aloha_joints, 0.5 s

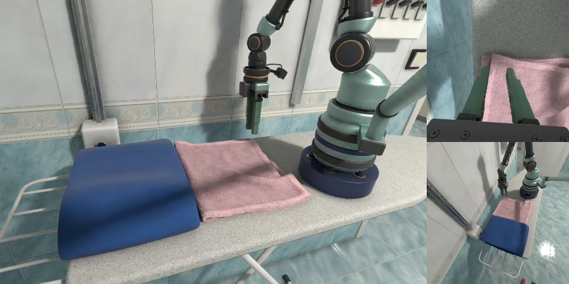R joints 11 7 145 31 -55, 240 -48 940, -5 1 -100, -68 73 4, 27. Camera 69 610 1244, 36 -81 -47, -90 -43 5
[0.200, 0.131, 2.534, 0.533, -0.951, 0.34]

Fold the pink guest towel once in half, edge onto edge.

[0.212, 0.225, 2.539, 0.412, -0.931, 0.34]
